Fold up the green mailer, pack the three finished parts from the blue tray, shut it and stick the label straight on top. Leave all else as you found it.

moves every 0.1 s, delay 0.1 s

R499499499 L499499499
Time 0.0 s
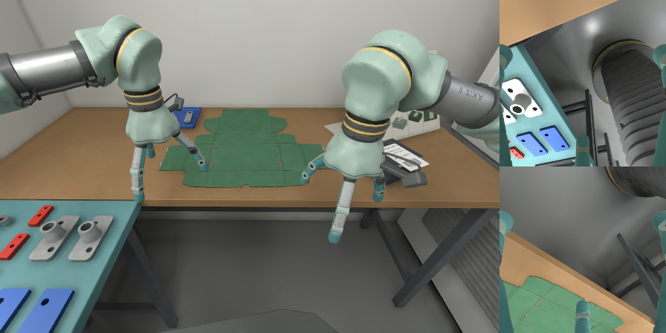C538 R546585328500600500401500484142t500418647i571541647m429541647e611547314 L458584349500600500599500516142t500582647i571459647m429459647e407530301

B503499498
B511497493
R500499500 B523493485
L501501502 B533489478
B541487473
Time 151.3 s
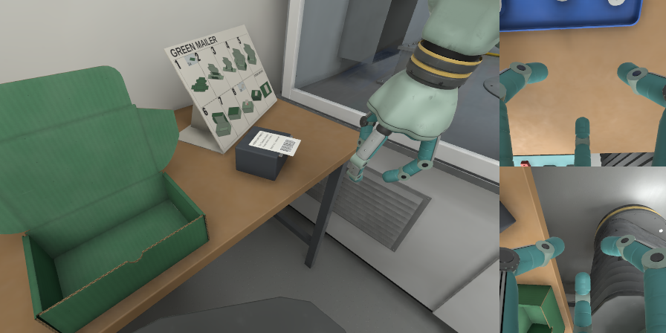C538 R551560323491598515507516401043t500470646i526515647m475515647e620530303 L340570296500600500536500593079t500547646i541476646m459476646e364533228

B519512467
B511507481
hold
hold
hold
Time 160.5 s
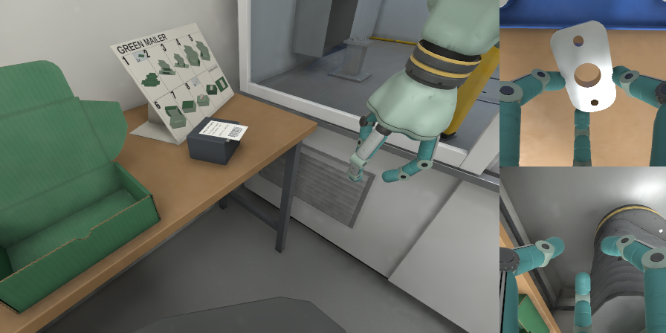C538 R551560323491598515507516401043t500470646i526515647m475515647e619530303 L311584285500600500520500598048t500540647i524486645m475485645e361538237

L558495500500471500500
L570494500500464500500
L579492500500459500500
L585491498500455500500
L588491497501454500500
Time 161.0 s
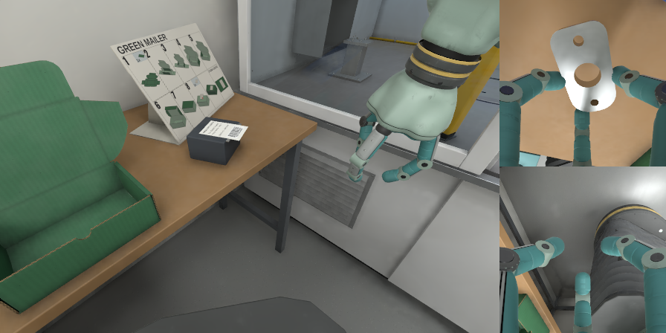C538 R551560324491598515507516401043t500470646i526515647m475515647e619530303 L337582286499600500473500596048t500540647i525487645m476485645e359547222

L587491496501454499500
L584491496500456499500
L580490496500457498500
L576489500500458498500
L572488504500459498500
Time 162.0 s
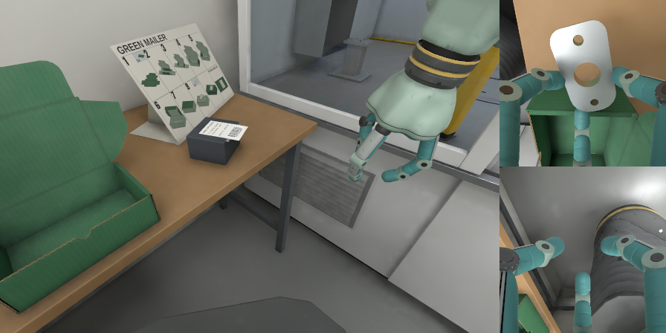C538 R551560324491598515507516402043t500470646i526515647m475515647e619530303 L398575294498600500400498505048t500540647i525487645m476485645e362536242

L549498560500471498500
L539497548501480499500
L524497530501489499500
L513498514501495499500
hold
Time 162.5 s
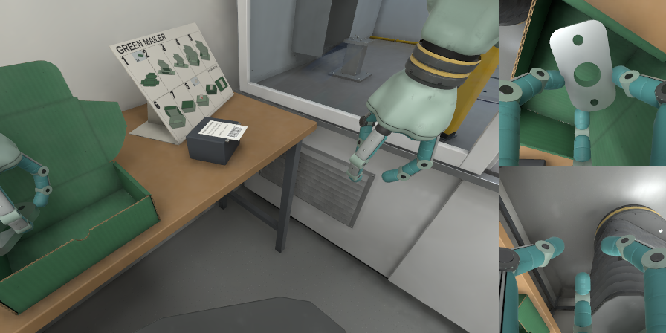C538 R551560323491598515507516401043t500470646i526515647m475515647e619530303 L415575314499600500404499471049t500540647i526487645m476485645e370532262

hold
hold
hold
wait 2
L499499499t500476492i497512497m504515496
hold
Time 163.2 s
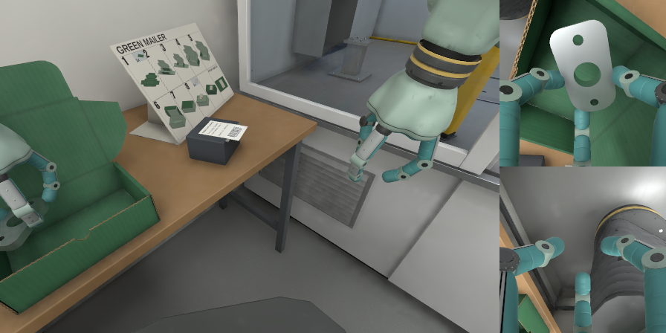C538 R551560323491598515507516401043t500470646i526515647m475515647e619530303 L415575315500600500405500470049t500540647i526487645m476485645e370532263

hold
hold
R490500501501493499500 L500498499
R477501504501484498500
R458503509502471497500
R444505512503461496500
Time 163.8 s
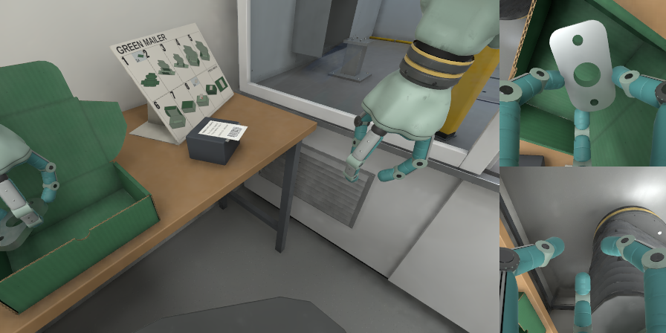C538 R546560324491598515517516403043t500470646i526515647m475515647e614529307 L415575315500600501404500470049t500540647i526486645m476485645e370532263

R436506513504454495500
R433505512504451494500t500497500i503502499m497502499
R432505512504450494500
R432506512504450495500m497502500
R433507512504450495500i501501500
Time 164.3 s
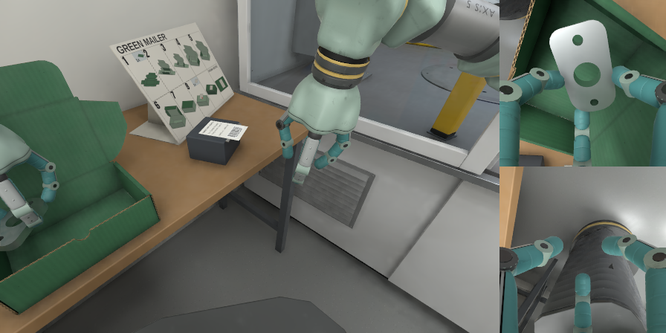C538 R523563329490599513569517430047t500468646i528516646m473516646e596525318 L415575315500600500404500470049t500540647i526486645m476485645e371532263

R434507513504450495500
R434507513504451495500
R433506513504451495500
R433506513504450495500
R433505513504450495500
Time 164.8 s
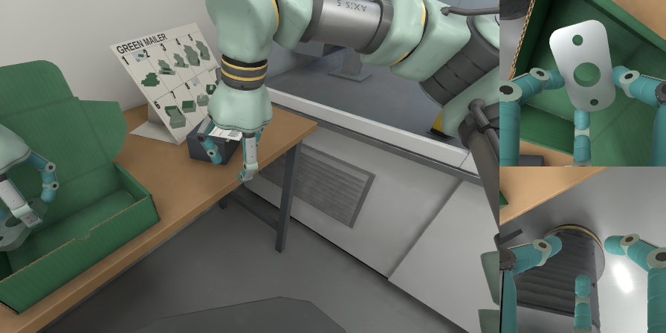C538 R492566336490599510599510501050t500467646i529517646m471517647e564521325 L415575315500600500404500470049t500540647i526486645m476485645e371532263

R433505514504450496500
R434505514504451496500
R435511514504455496500
R439516515504462497500
R451521513503475498500
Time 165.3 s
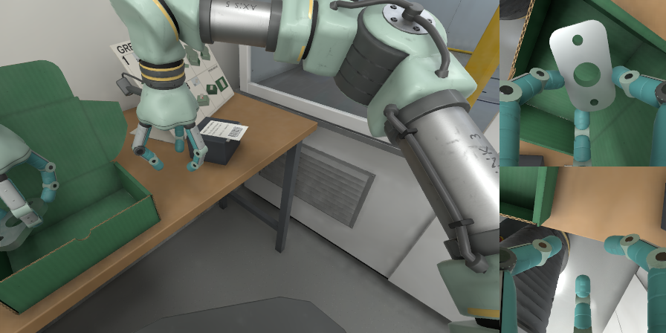C538 R464570342491599507576502565050t500467646i529517646m471517647e535521323 L415575315500600501405500470049t500540647i526486645m476485645e371532263

R466521510
R482515506
hold
hold
hold
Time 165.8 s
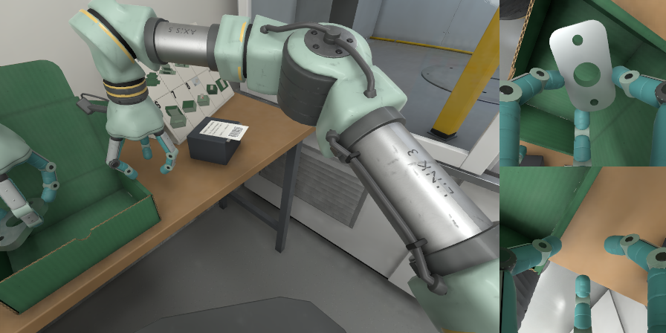C538 R452577346491599508565500576050t500467646i529517646m471517647e525525321 L416575315500600500405500470049t500540647i526486645m476485645e371532263

hold
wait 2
R503499499
R504498498
hold
hold
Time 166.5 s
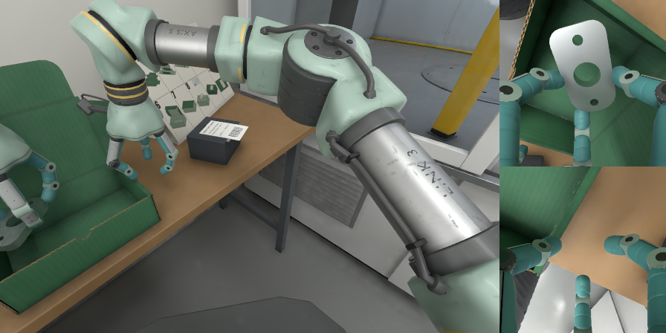C538 R452577345491599508565500576050t500467646i529517646m471517647e526525321 L416575315500600501404500470049t500540647i526486645m476485645e371532263

hold
R496500496t500498500i502501500m498501500
R491502493
R487509490t500498500
R486518489
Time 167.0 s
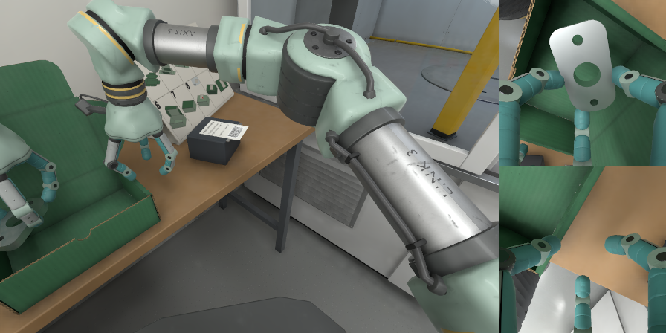C538 R451577344491599508565500576054t500465646i530518646m470518647e523525321 L415575315500600500404500470049t500540647i526486645m476485645e371532263

R490528491e490523504
R495535495
R499533498
R500526499t500504500i497498500m504498500
R500514498t500505500i496498500m505497500
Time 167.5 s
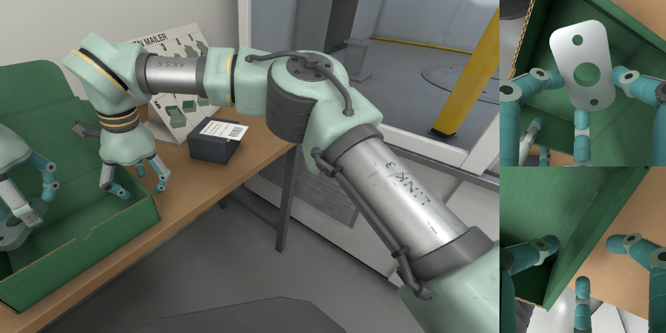C538 R447588342491599508565500576055t500465646i531518646m469518647e522532322 L416575315500600500404500470049t500540647i526486645m476485645e371532263

R500506497
Rt500505500i496498500m505497500
Rt500505500i496498500m505497500
Rt500505500i497498500m505497500
R501499499t500505500i496498500m505497499
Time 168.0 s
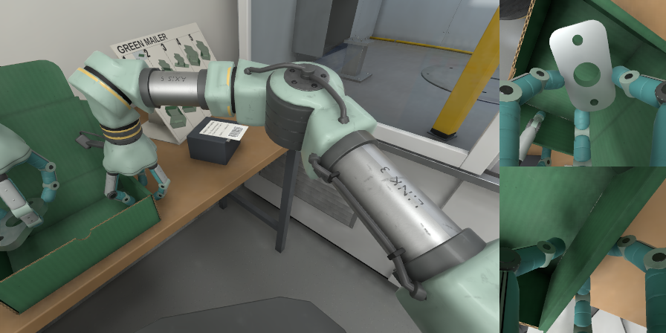C538 R447592342491599508565500576041t500472646i526515646m476514647e521535323 L416575315500600501404500470049t500540647i526486645m476485645e371532263

R501501499t500505500i497498500m505497499
R501503499t500505500i497498500m505497500
R501504498t500505500i497498500
R501504498t500505500i496498500m504498500
R501503499t500505500i496498500m504497500
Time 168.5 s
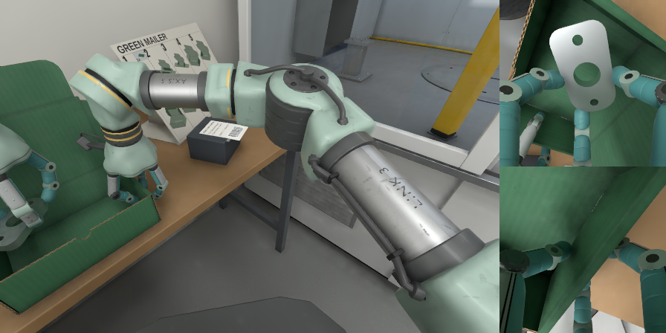C538 R447593342491599508565500576027t500480646i521512646m483510647e521536323 L416575315500600501404500470049t500540647i526486645m476485645e371532263

Rt500494500i502501500m495503500 Lt500476492i496513497m503515496
R502497500t500482500i510505500m487508500
R502494500
R502493500t500491500m491505500
R502494499
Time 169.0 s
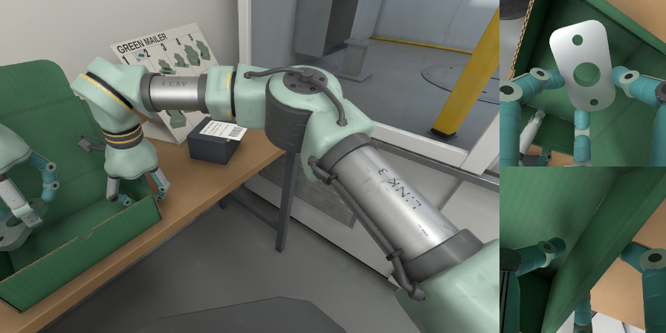C538 R447594342491599508565500576047t500466647i527515646m474515647e521536323 L416575315500600500404500470049t500539647i526486645m475485645e371532263

R501490498
R501482498
R502469498
R503459499
R503459499
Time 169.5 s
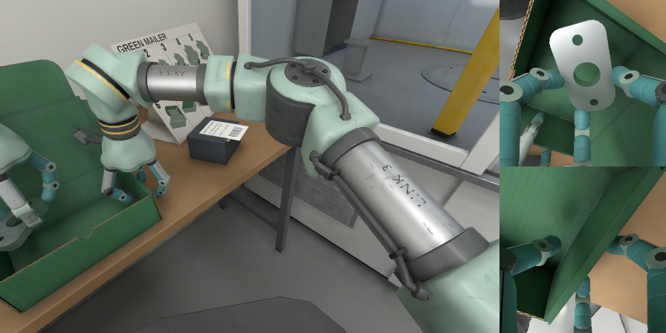C538 R447587342491599508565500576050t500467647i529516646m472516647e521530321 L416575315500600500404500470049t500539647i526486645m475485645e371532263

R501466499
R501479499
hold
hold
hold
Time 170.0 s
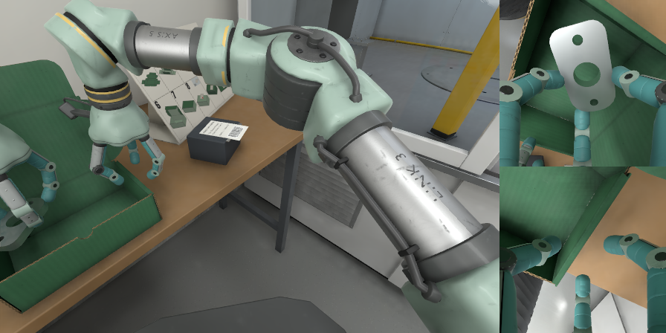C538 R447577342491599508565500576050t500467647i529516646m472516647e521525319 L416575315500600501404500470049t500539647i526486645m475485645e371532263

hold
R501499499
hold
L502498499
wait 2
R506499504i501501500m499501500
R511499510500499500500
R514498515
R514498515
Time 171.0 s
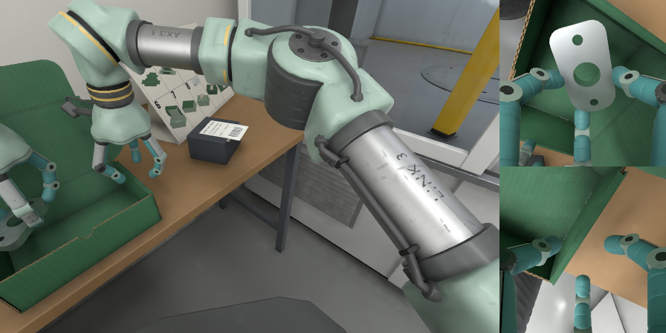C538 R449577344491599508564500577051t500467647i529517646m471517647e522525320 L416575315500600501404500470049t500539647i526486645m475485645e371532263

R510498510
R506499505
R503502501t500499500
R502506500
R502512499
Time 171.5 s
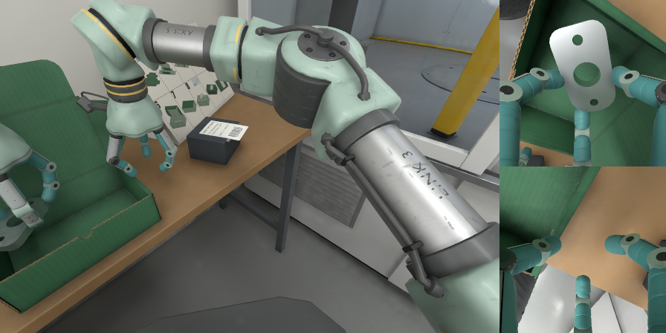C538 R451577348491599508564500577052t500466647i530517646m471517647e524526321 L416575315500600501404500470049t500539647i526486645m475485645e371532263

R502515498
R502515498
R502516499
R502516499
R502514500
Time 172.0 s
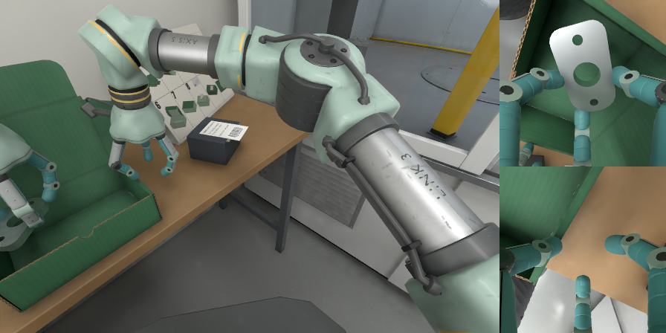C538 R451580348489599507564501577050t500469644i530517646m471517647e525528323 L416575315500600501404500470049t500539647i526486645m475485645e371532264

R502507500t500495503
R502499500t500494504
R502491500t500493504
R502486499t500494503
R502486498
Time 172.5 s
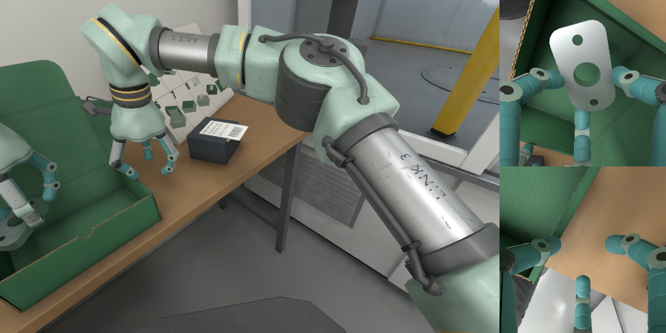C538 R452579348490599507564501577053t500465647i530517646m471517647e524526321 L416575315500600500404500470049t500539647i526486645m475485645e371532263

Rt500501500
Rt500503499
hold
Rt500502499
hold
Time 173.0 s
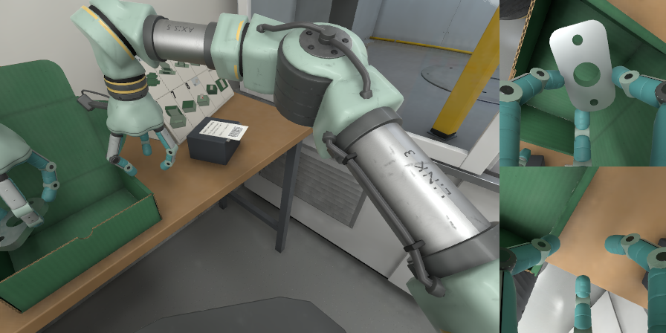C538 R452576348491599508564500577052t500466647i530517646m471517647e524524320 L416575315500600501404500470049t500539647i526486645m475485645e371532263

R506495497t500501500i499499500m501499500 L502503499
R514488494t500501500 L503511499500499500500
R529481490500506501500e529493508 L503525500
R546478486499517502500e549490511 L502540500
R560479483498529504500 L501547500500499500500
R567483482497540505500 L500545499
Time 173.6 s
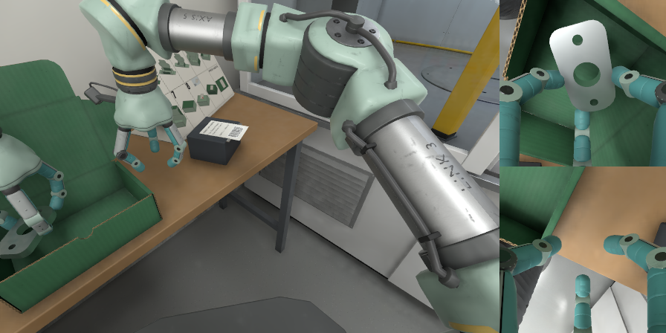C538 R462570345491599509572501570050t500467647i529516646m472516647e539521324 L416585315500600500405500470049t500539647i526486646m475485645e370538264

R569487482496546505500 L500535499
R570490484495549505500 L501523498
R570491485495550506500t500503499i498499499m502499499 L501513499
R571491485495550506500t500507498i492496498m508495498
R571492484496550506500t500502499i498499499m503498499e566510493 Lt500488497i497506498m503505499
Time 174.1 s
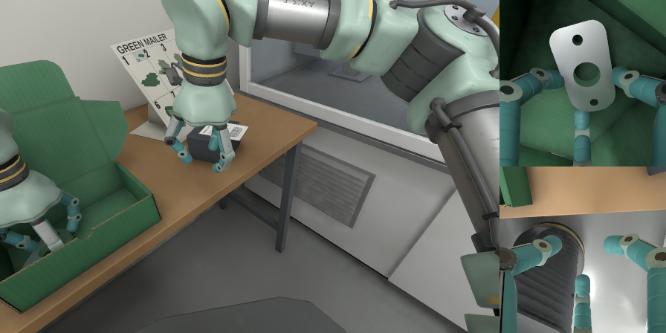C538 R490566338488599511599511511047t500468646i528516646m473516646e568521325 L416597315500600500405500469049t500539647i526486645m475485645e368544263

R572493484495550505500t500506498i493496498m508496497e564511489 Lt500501500i500500501m501500500
R570493484495550505500t500499501i502501501m498502501e562511486 L501499499t500502500i501499500m499499500
R569493484495550505500t500499501e560510482 Lt500503500i503499500m498500500
R568494484496550505500i503502502 L501493499t500503500i504499500m496499500
R568496483496549505500 L501484499t500506500i511495500m490495500
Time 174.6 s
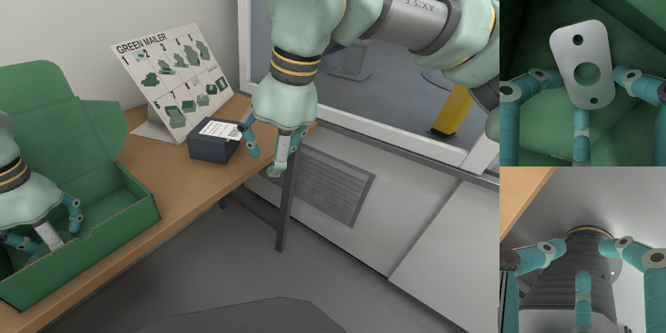C538 R518563332488598513580517443041t500471646i525514646m476515646e595525318 L416598315500600500405500469054t500543647i527485646m474484646e368544263

R569495483496549505500 L501469499t500505500i510494501m490495501
R570494483496549505500 L501454498t500501500m492496501
R563493485496545505500m499500500 L497446491500501501500t500497500m495498501
R550494487497537504500 L491446479500503500500
R533496491497525503500 L479458462500506500500
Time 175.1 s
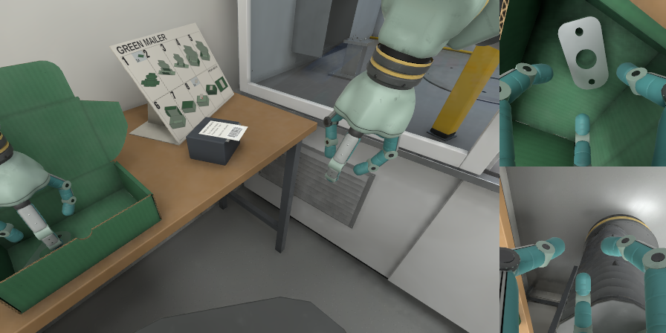C538 R546561326490598515523517404043t500471646i526515647m474515646e617530304 L415583314500600501405500469071t500545647i538479647m463479647e368536261

R517497494 L466474445499509500500i500499500
R506498497499505500500 L453489435499511500500
L444498432499512500500
L435504441500512500500
L427508457499512500500
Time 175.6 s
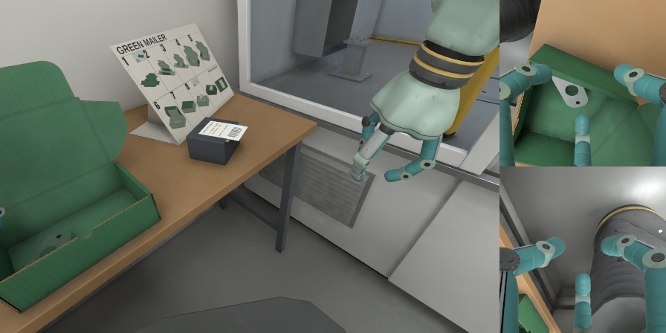C538 R552560324491598515507516401044t500470646i526515647m474515646e620531302 L398574291500600501402500483071t500544647i537478647m462478647e360540233

L420511476499512501500
L415513493499512501500
L413512506499512501500t500498500i498502500m503501500
L413509516499512501500t500492499i490506498m510506498
L414507523500512502500t500498499i497502499m503502499
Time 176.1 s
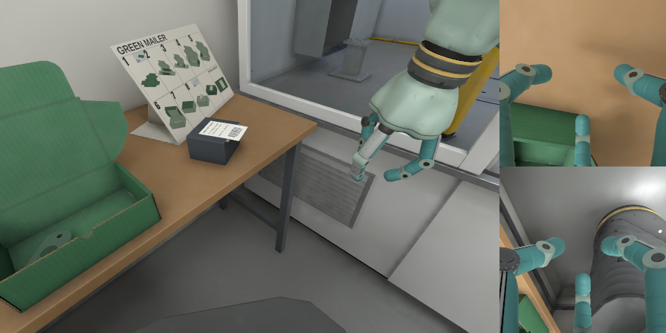C538 R552561324491598515507516401044t500470646i526515647m474515646e620531302 L365579285502600500400502500069t500543647i537479647m463479647e358549222

L416505528500512502500t500491498i489506497m511506497e503480531
L416504522500512502500t500501501i503498501m497498501e505477535
L416504508500513502500t500501501e506479533
L420503486501513503500
L428501462501513503500
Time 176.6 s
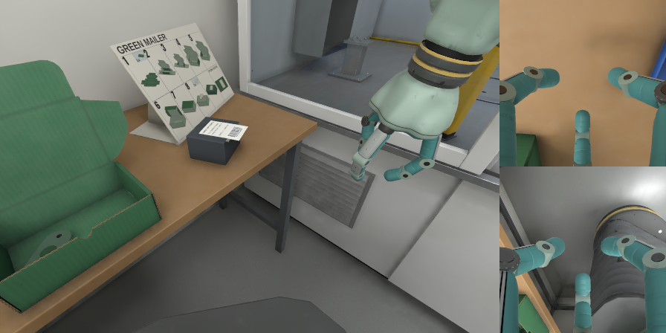C538 R552560324491598515507516401044t500470646i526515647m474515646e620530302 L330581293502600500402502518061t500539647i533481646m467481647e360541233

L437500444500513503500
L443499432500512502500
L451500433500511502500
L461500443499509501500
R501499500 L473500459499507502500
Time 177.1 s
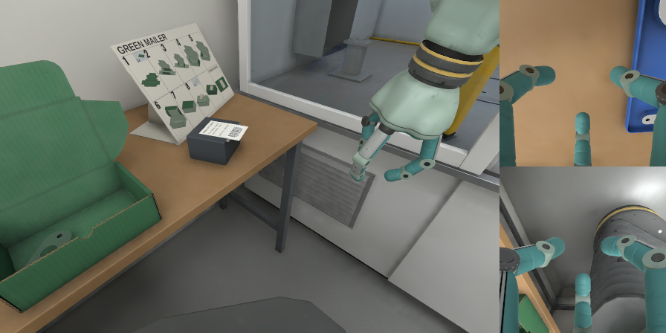C538 R552560324491598515507516401044t500471646i526515647m474515646e620531302 L305582271501600501406501534063t500540647i534480647m466480647e360541230

L485499477
hold
hold
hold
hold
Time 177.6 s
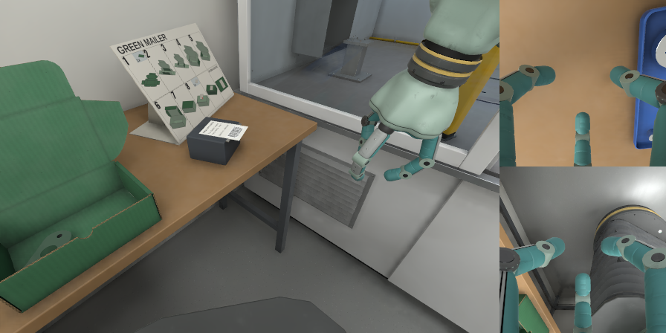C538 R552560324491598515507515401044t500470646i526515647m474515646e620531302 L300583263500600501408500539063t500540647i534480647m466480647e360540230

hold
B506505500
B518514500
B530523500
B538530501
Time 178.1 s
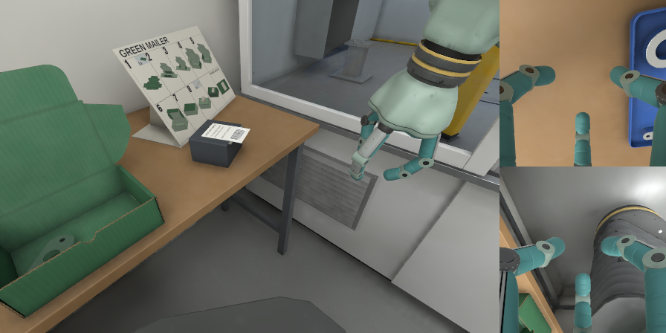C538 R552560325490598515507516402044t500471646i526515647m474515646e620531303 L299581264499600501408499539063t500540647i534480647m466480647e359541231

B542533501
B540531500
B532525500
B520516500
B508507500
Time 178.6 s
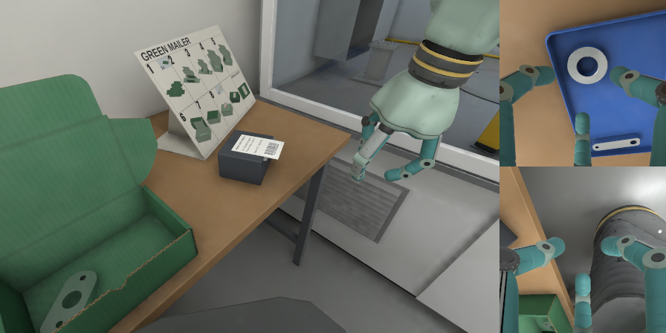C538 R553560324492599514507515401044t500470646i526515647m474515646e623530300 L300583262500600500408500539063t500540647i534480647m466480647e362540228

hold
hold
hold
hold
hold
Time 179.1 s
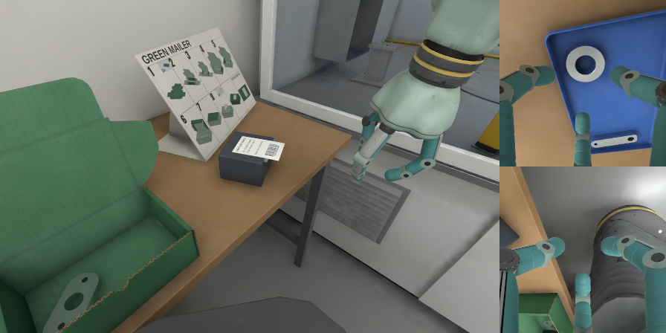C538 R552560325491598515507516401044t500470646i526515647m474515646e620530302 L299583263500600500408500539063t500540647i534480647m466480647e360540230

hold
hold
L502497498500500500500
hold
hold
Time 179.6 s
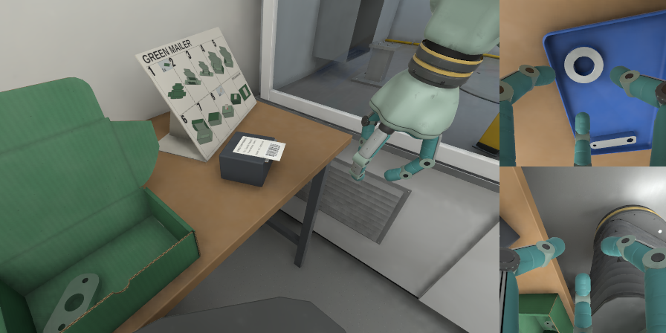C538 R552560324491598515507516401044t500470646i526515647m474515646e620530302 L299583263500600500408500539063t500540647i534480647m466480647e360540230

hold
hold
L501508498500503500500t500503500i503499500m497498500
L500519498500505500500
L500532499500506500500
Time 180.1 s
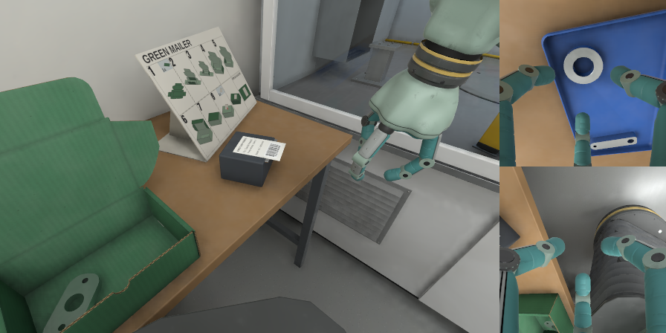C538 R552560324491598515507516401044t500470646i526515647m474515646e620530302 L299584263500600500408500540066t500541647i536480647m465479647e360540231

L499536501501505500500i501499500
L500531500501503500500
L501521500
L502510499
hold
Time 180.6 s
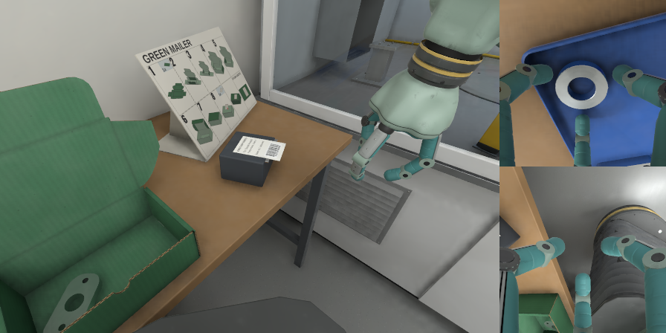C538 R552560324491598515507516401044t500470646i526515647m474515646e620530302 L299597263500600500411500545069t500543647i537479647m463478647e359548227

hold
Lt500496500i496502500m504502500
Lt500488500i490506500m510506500
Lt500488500i490506500m510506500
Lt500496499i495503499m505503499
Lt500491497i487508495m513508495
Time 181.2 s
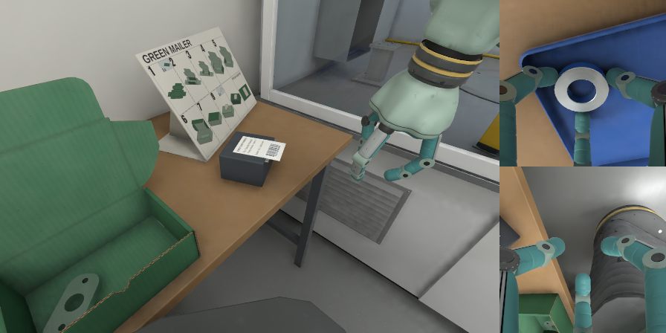C538 R552560324491598515507516401044t500470646i526515647m474515646e620530302 L299597263500600500411500545052t500533647i530483647m470483647e359548227

Lt500483493i477513489m522513489
Lt500481493i476514489m524514489
hold
L502497499
L502492499
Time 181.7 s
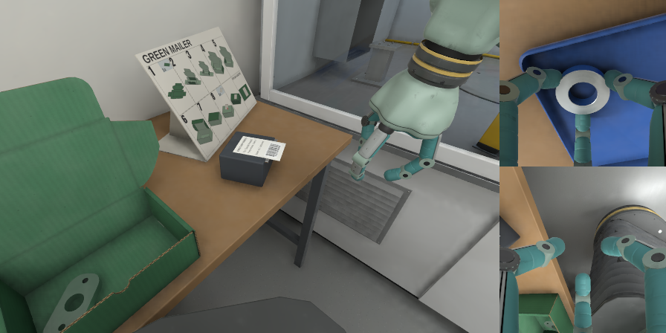C538 R552560324491598515507516401044t500470646i526515647m474515646e620530302 L299598263500600500411500545048t500532646i528485645m472484645e359548227

L501485498i477512490
L501473498
L501465498
L502465498
L502471498
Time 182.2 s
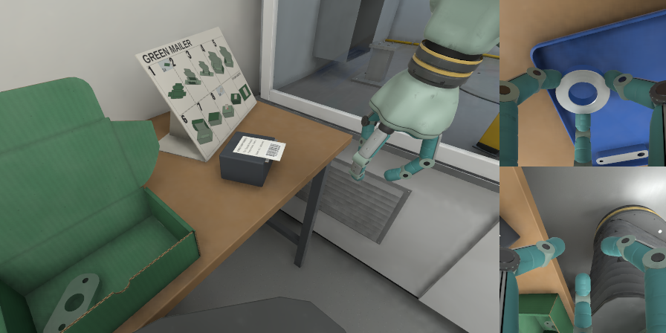C538 R552560324491598515507516401044t500470646i526515647m474515646e620530302 L299588263500600501411500545048t500532646i528484645m472485645e359543230

L502482499
hold
L501496499
hold
hold
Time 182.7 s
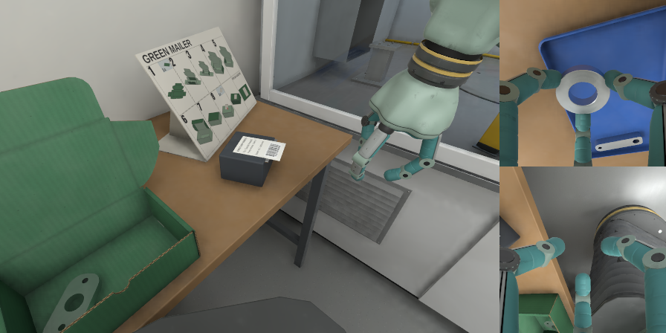C538 R552560324491598515507516401044t500470646i526515647m474515646e620530302 L299584263500600500411500545048t500532646i528484645m472485645e360541232

hold
B497498500
B488490500
B475480500
B465472500
Li478514490m522512490 B459468499
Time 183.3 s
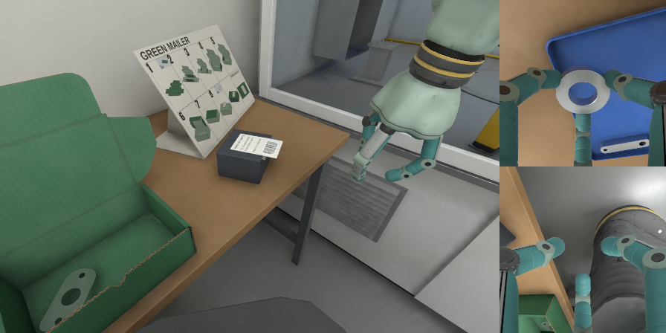C538 R553560324492599514507515401044t500470646i526515647m474515646e625530298 L299585262500600500411500545048t500532646i528484645m472485645e364540227

B459468499
B464472500
B474479500
B486489500
hold
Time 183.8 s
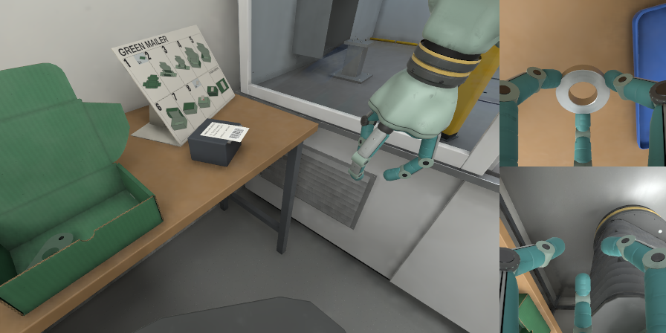C538 R552560325491598515507516402044t500470646i526515647m474515646e619531303 L298583264500600501411499545048t500532646i528485645m472484645e359541233

hold
hold
hold
hold
hold
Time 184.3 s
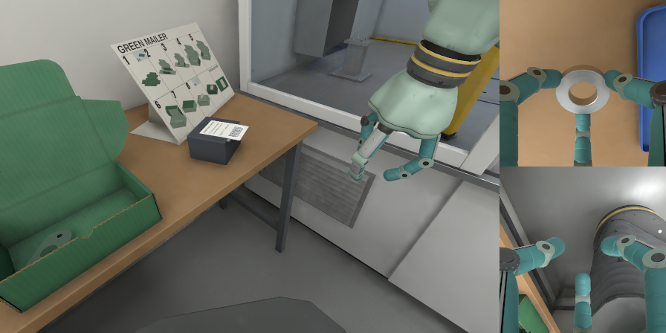C538 R552560324491599515507515401044t500470646i526515647m474515646e621530302 L299584263500600500411500545048t500532646i528485645m472484645e360541231

hold
hold
hold
hold
hold
